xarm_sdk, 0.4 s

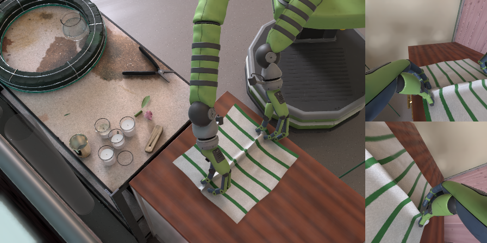R 800 -543 777, 32 -31 -90, 73 69 2, 26, tips 14 24 147, 22 73 143, 6 58 144. L 626 -357 777, 39 -33 -86, -71 -70 -5, 26, tips 15 -23 147, 23 -58 144, 6 -70 143. Camera 1264 -571 2131, -45 -3 -89, 1 100 -4
right.set_servo_cartesian([800.1, -543.1, 777.0, 178.5, 26.3, 132.8])
right.set_gripper_position(189)
right.move_thumb(14.4, 23.8, 146.5)
right.move_index(22.3, 72.6, 143.4)
right.move_middle(5.9, 57.6, 143.5)
left.set_servo_cartesian([626.2, -356.6, 777.2, -176.7, -30.4, -47.1])
left.set_gripper_position(190)
left.move_thumb(15.2, -22.7, 146.6)
left.move_index(23.1, -58.5, 143.6)
left.move_middle(6.5, -69.7, 143.5)

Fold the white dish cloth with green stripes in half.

right.set_servo_cartesian([797.9, -545.8, 771.0, 175.7, 26.3, 133.2])
right.set_gripper_position(119)
right.move_thumb(15.4, 30.3, 146.0)
right.move_index(22.8, 72.8, 144.2)
right.move_middle(5.9, 49.4, 143.5)
left.set_servo_cartesian([624.0, -358.3, 771.7, -172.9, -29.9, -46.7])
left.set_gripper_position(95)
left.move_thumb(14.9, -29.4, 146.1)
left.move_index(23.1, -50.2, 143.7)
left.move_middle(5.8, -62.6, 143.3)
